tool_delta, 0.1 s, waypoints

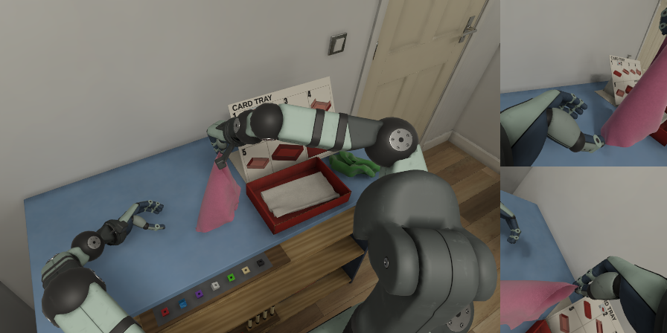R -76 572 628, -3 97 22, -68 -18 71, 0, tips 9 40 104, 18 41 105, 4 59 105, -11 46 102. L -249 752 552, 83 50 25, 26 4 -96, 52, tips 12 -7 104, 17 -72 105, 3 -72 105, -11 -72 102. Base. Camera 911, 0 71 71, 100 0 0

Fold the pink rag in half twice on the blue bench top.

R500499499t504508497i500494498m500501500r500501500 L501500501500500500501t500500500i500501500m500500500r500501500 B501500500
